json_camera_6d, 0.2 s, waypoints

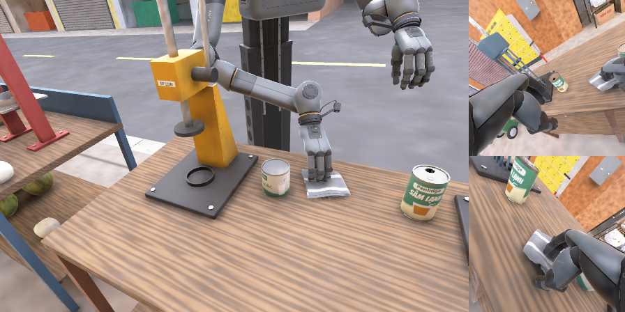R 247 43 769, 10 86 50, -1 50 -87, 48, tips 16 14 123, 26 79 125, 6 79 125, -16 80 121. L 452 -202 710, 8 90 44, 4 -44 90, 40, tips 17 -18 124, 26 -75 125, 6 -75 125, -15 -75 121. Camera 502, -10 -83 -55
{"right": {"position": [0.247, 0.043, 0.769], "rotation": [0.995, -0.084, -0.060, -0.010, 0.500, -0.866], "gripper": 0.048, "thumb": [0.016, 0.014, 0.123], "index": [0.026, 0.079, 0.125], "middle": [0.006, 0.079, 0.125], "ring": [-0.016, 0.080, 0.121]}, "left": {"position": [0.452, -0.202, 0.710], "rotation": [-0.995, 0.057, 0.076, 0.043, -0.440, 0.897], "gripper": 0.040, "thumb": [0.017, -0.018, 0.124], "index": [0.026, -0.075, 0.125], "middle": [0.006, -0.075, 0.125], "ring": [-0.015, -0.075, 0.121]}}

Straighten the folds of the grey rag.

{"right": {"position": [0.247, 0.047, 0.772], "rotation": [0.995, -0.080, -0.059, -0.011, 0.501, -0.866], "gripper": 0.038, "thumb": [0.017, 0.019, 0.123], "index": [0.026, 0.074, 0.125], "middle": [0.006, 0.074, 0.125], "ring": [-0.016, 0.075, 0.121]}, "left": {"position": [0.452, -0.201, 0.709], "rotation": [-0.995, 0.058, 0.076, 0.043, -0.441, 0.897], "gripper": 0.040, "thumb": [0.017, -0.018, 0.124], "index": [0.026, -0.075, 0.125], "middle": [0.006, -0.076, 0.125], "ring": [-0.016, -0.076, 0.121]}}
